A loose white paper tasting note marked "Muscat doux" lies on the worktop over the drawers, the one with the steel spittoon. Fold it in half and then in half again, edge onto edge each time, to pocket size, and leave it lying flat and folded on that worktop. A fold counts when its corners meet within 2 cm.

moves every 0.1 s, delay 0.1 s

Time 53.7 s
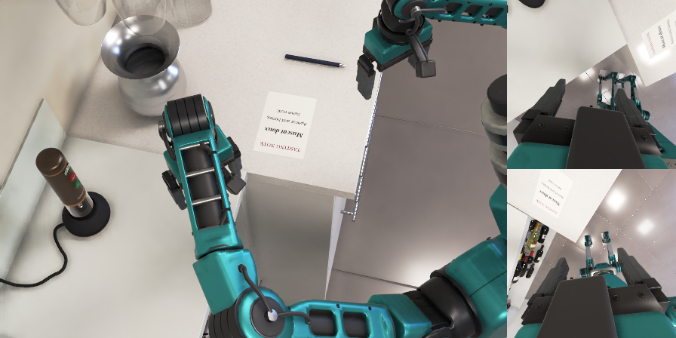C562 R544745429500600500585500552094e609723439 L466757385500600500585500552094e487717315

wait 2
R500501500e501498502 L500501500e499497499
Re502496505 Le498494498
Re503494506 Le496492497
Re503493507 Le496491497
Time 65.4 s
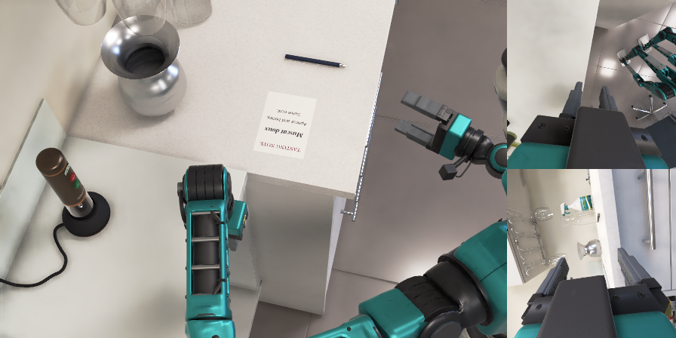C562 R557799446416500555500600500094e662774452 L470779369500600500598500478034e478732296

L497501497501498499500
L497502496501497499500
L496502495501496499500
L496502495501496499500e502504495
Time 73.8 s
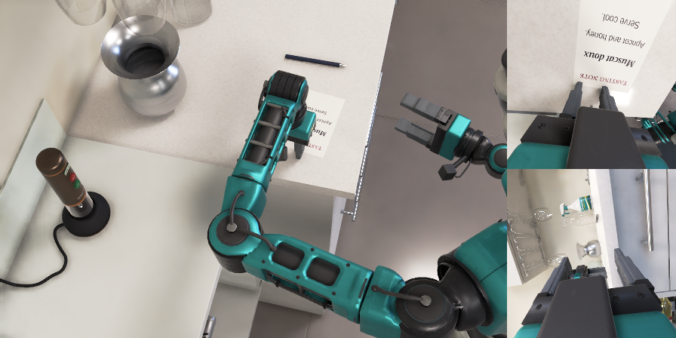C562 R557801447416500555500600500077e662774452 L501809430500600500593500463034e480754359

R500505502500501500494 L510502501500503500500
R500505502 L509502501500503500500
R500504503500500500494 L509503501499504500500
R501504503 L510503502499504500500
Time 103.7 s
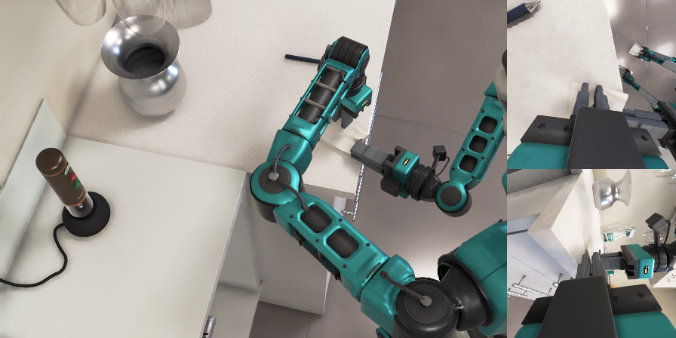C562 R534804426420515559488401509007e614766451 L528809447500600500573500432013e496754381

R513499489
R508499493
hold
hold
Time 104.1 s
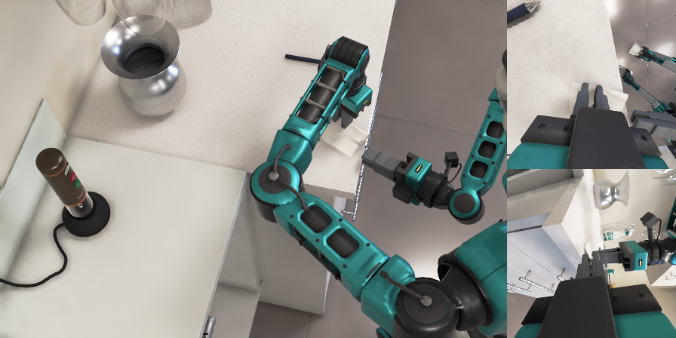C562 R537804423420515559488401509007e615768450 L528809447500600500573500432013e496754381

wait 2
R501500501495501504500 L501503499500505500500
R503499502489502509505 L502502499500509500500e499497500
R504499503487503511500 L502502499500509500500
R504499503487503511503 L502502499500509500500
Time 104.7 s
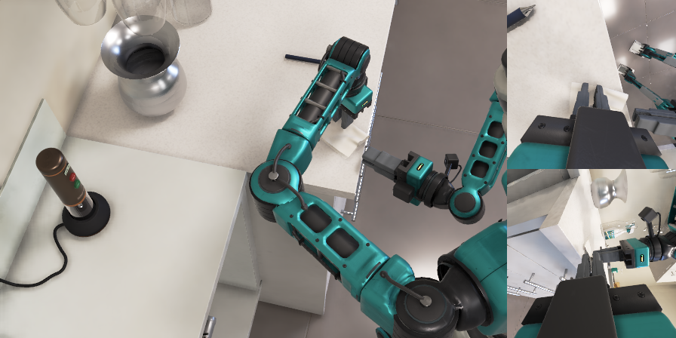C562 R538803424421515559497402520011e618771451 L528809447500600500567500426013e495753381

R504498503488502512500 L502502498500510500500
R504499504488502512500 L502502498500510500500
R504499503487502511500 L502501499500510500500
R503499503488502511500 L502501499500510500500
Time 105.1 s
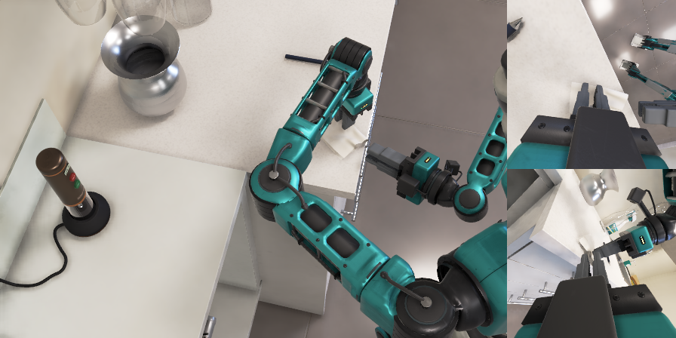C562 R540803426420513559514409538010e624775451 L529808446500600500556500417013e495753381

R504500503488502511500 L502501498500509500500
R504500503488502511503 L501502499499509500500
R504500502487502511500 L501502499499510500500
R504499503487502512504 L502502499500510500500
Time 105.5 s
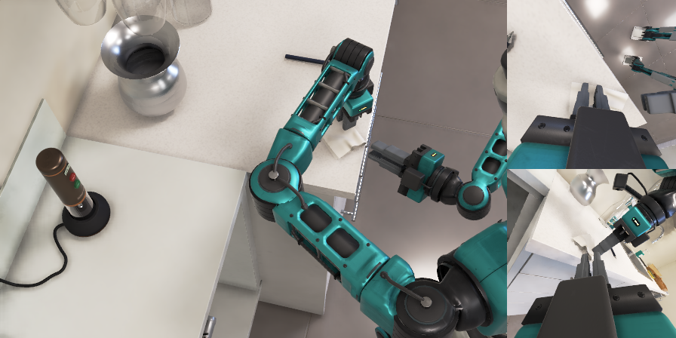C562 R542802427420512559529421555013e629779451 L530809446500600500543500410013e496753381

R504500503488502511500 L502502499500509500500
R503499503488502511500 L502502499500509500500
R503499503487502512500 L502502499500510500500
R504500503487502512500 L502502499500510500500
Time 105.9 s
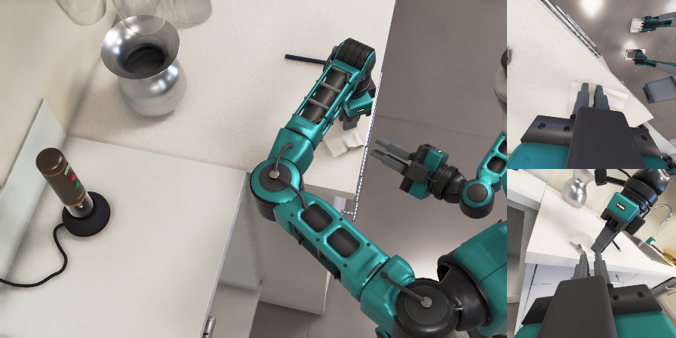C562 R543802428420510560543440568014e635782450 L531809445500600500530500404013e496753381

R504500503488501511500 L502502499500510500500
R503500503488501511503 L502502498500510500500
R503500503487502511500e509502497 L502502499500509500500
R504500503487502511504 L502502499500509500500
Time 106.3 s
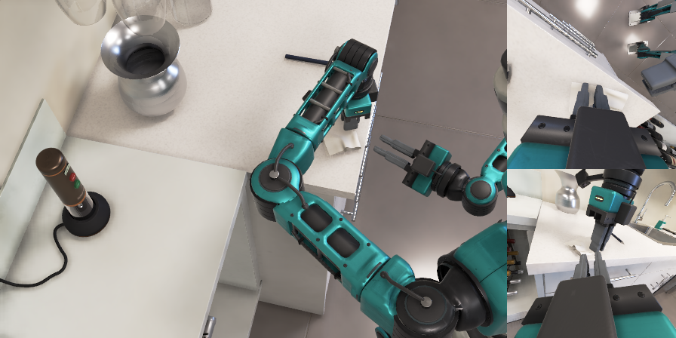C562 R545802430420509559553463576015e640784449 L531808445500600500515500401013e496753381

R504500504488501512500 L502502499500510500500
R504502504488501511500 L502502499499510500500
R503501504488501511500 L502502499499509500500
R503500504487501512500 L502502498500509499500
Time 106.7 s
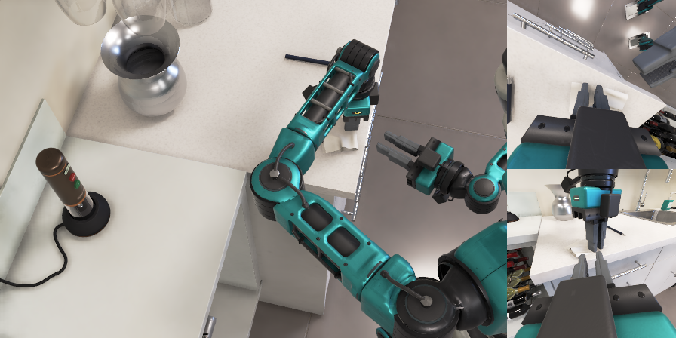C562 R546802431420508559558488580018e645786447 L532809445500600500501500400013e496752381

R504501504487502511505 L502502498500510499500
R503501503488502511503 L502502499500510500500
R503501503488501511500 L502502499500510500500
R503502504487501511500e508502498 L501502498500510500500
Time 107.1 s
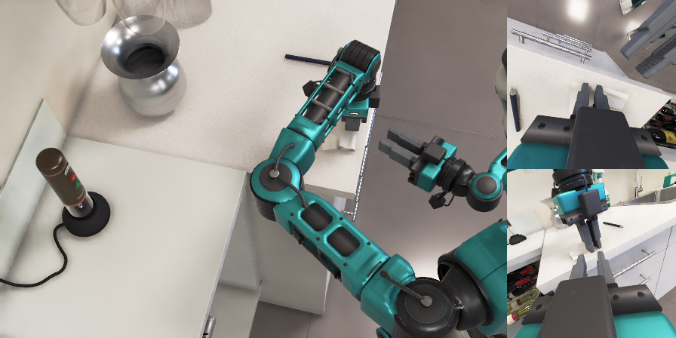C562 R548802433420507560560514579021e649789446 L533808444500600500486500401013e496753381

R503502504487501512500e507502499 L501502498500509500500
R504501504488501512500 L501502498500509500500
R504501504488501511500 L502502498499510500500
R503502503487501511504 L502501499499510500500e500496500
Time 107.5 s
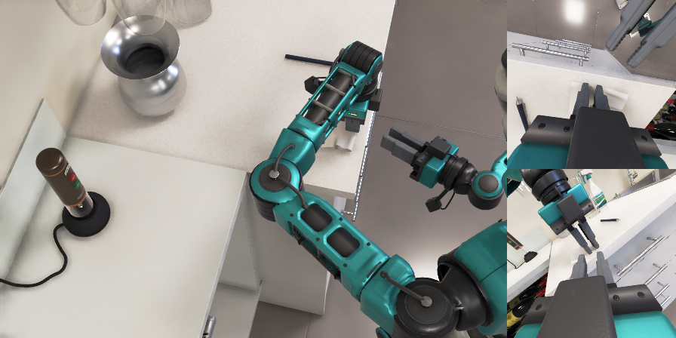C562 R549803435420505560557539572021e653790445 L533808444500600500472500404013e496753381

R503503503488501511500 L502501499500509500500
R503502503488501511500 L502502499500509500500
R503502503487500511500 L502502498500509500500
R503502503487500512500 L502502498500510500500
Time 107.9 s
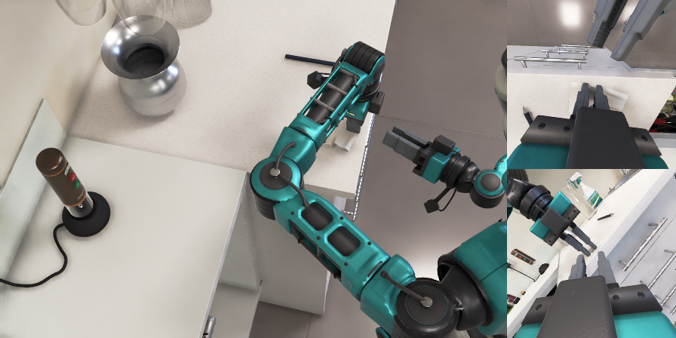C562 R551804436420504560550562561025e656792443 L534809443500600500459500409013e496752381

R503502504488501511500 L502502498500510500500
R503502504488501511503 L502501498499509500500
R503502504488501512500e505500497 L502501499499509500500
R503503503487500511500e505500498 L502502499500509499500
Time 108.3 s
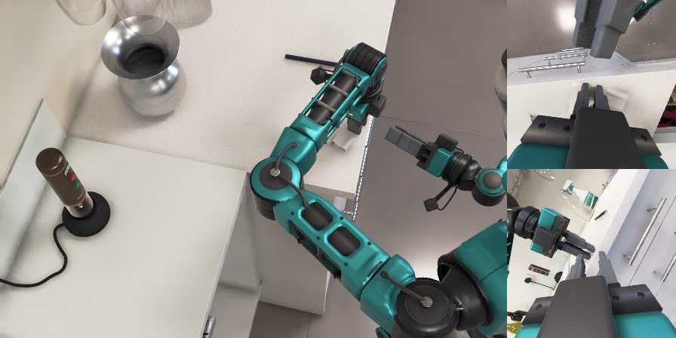C562 R552805438420503560538580547028e659793441 L535808443499600500446499416013e496752381

R502503503487500511500e506502497 L501502499500506499500
R502503503487500511500 L500502500500502500500
R503503504488500511500
R504503504488501511503
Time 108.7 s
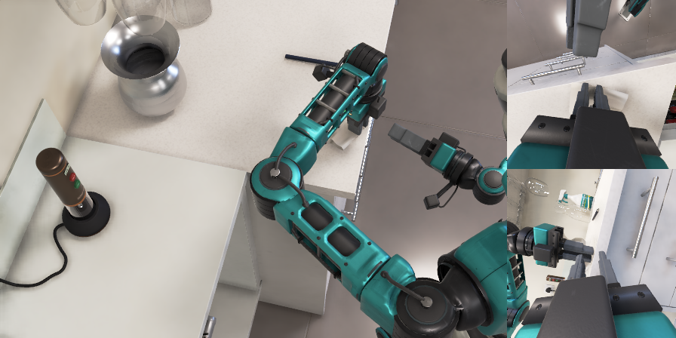C562 R553807439420502560522594527028e662793439 L535809443500600500440500420013e496752381

R503503504488501512500
R502503504487500512504
R503503504487500511500
R503503504488500510500
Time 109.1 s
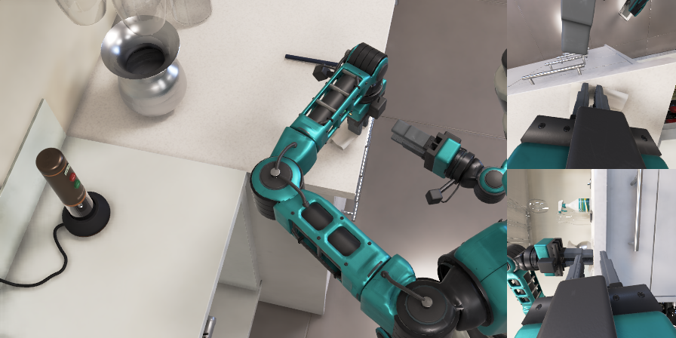C562 R554808441420500560507599509032e665795437 L535809443500600500440500420013e496752381

R502502503493500506500
R501500501498500502500
R500500500
hold
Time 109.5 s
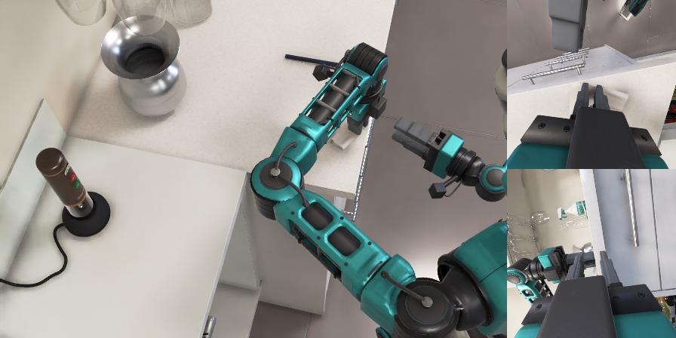C562 R555808442420500560500600500032e666795437 L535809443500600500440500420013e496752381

L500501500
L500498500
L499495500
L497490498
L496488494500500500497
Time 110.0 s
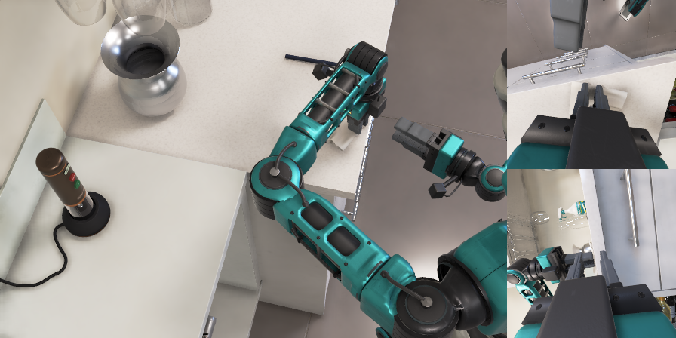C562 R555808442420500560500600500032e666795437 L535806442500600500440500420013e495751380

L492488490
L489490486
L487494484
L488498484
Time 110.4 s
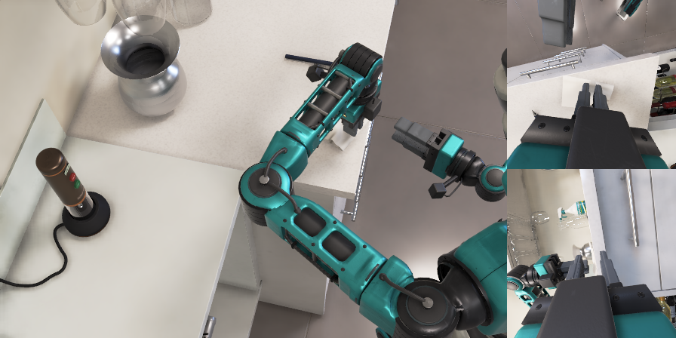C562 R555808442420500560500600500032e666795437 L531802436500600500440500420010e490749375

R500500500 L492501488
L495503493
hold
hold
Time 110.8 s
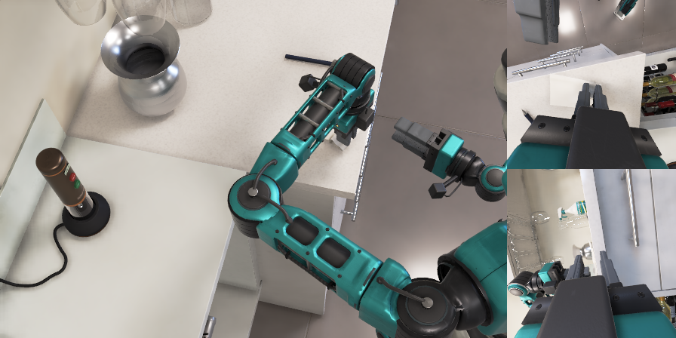C562 R555808442420500560500600500032e666795437 L528803433500600500440500420010e487749372

L500500500
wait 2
L500504499
L500507499
L499508499
L499507500
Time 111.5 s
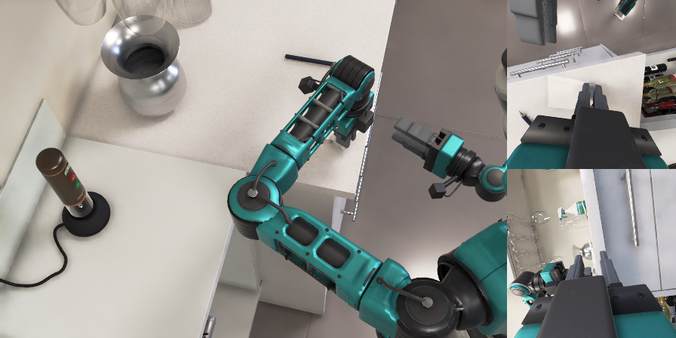C562 R555808442420500560500600500032e666795437 L528805432500600500440500420010e487751372

L500506500
L500506500
L500506500
L500505501
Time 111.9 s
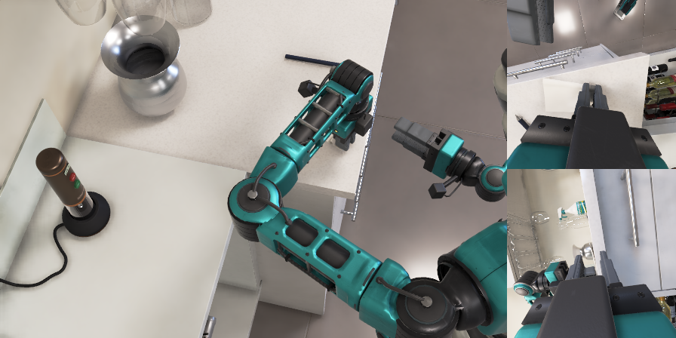C562 R555808442420500560500600500032e666795437 L528808432500600500440500420010e487752371

L500505501
L500505500
hold
hold
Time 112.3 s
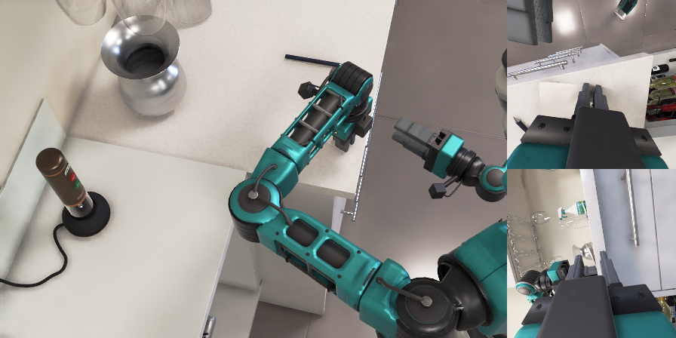C562 R555808442420500560500600500032e666795437 L528809433500600500440500420010e487752372

hold
L499500500
L499495500e500494501
L499490501
L500487501500499500500
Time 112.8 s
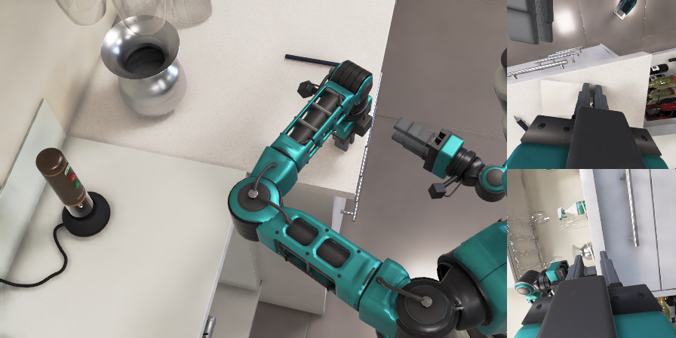C562 R555808442420500560500600500032e666795437 L528806433500600500440500420010e487751372

L499490501500493500500
L498494501500486500500
L497496501500483500500
L498497501500483500503
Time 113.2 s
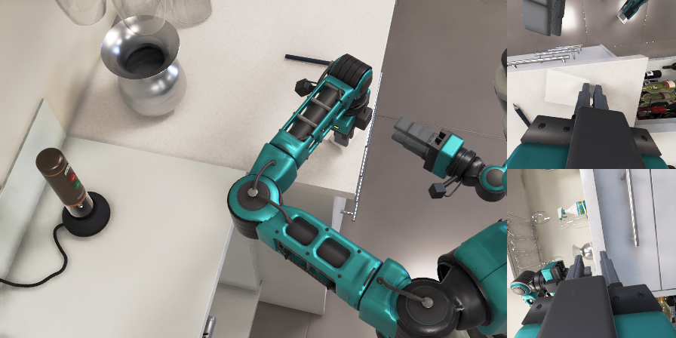C562 R555808442420500560500600500032e666795437 L527803433500600500455500411010e487749372

L498497501500483500500
L498496501500483500500
L498496502500483500496
L498497502500483500495
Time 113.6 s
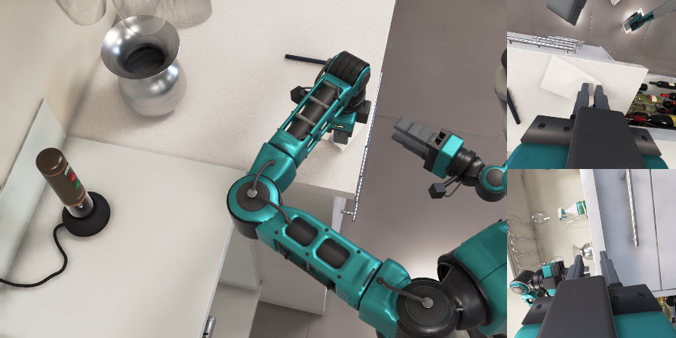C562 R555808442420500560500600500032e666795437 L526801434500600500483500401013e487749372

L498498501500483500500e500497500
L498499501500483500500e500497500
L498499501500483500500e500499500
L498500501500483500500
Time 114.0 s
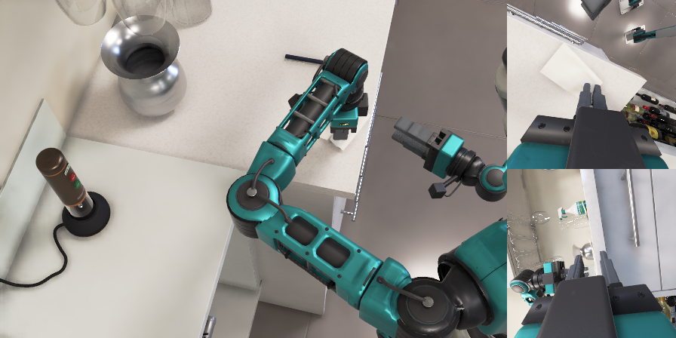C562 R555808442420500560500600500032e666794436 L525801434500600500509500400007e487748372

L498499501500483500500
L497499501500484500500
L497500502500484500503
L498500502500483500503
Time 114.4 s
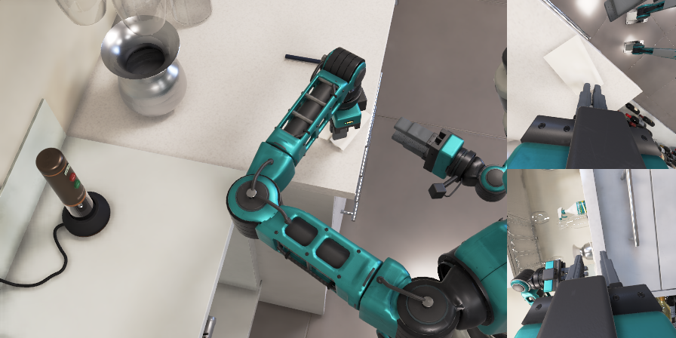C562 R555808442420500560500600500032e666794436 L524801435500600500531500405008e487749371

L498500501500483500503
L498500501500483500497
L498500501500483500500e499497499
L498500501500483500497
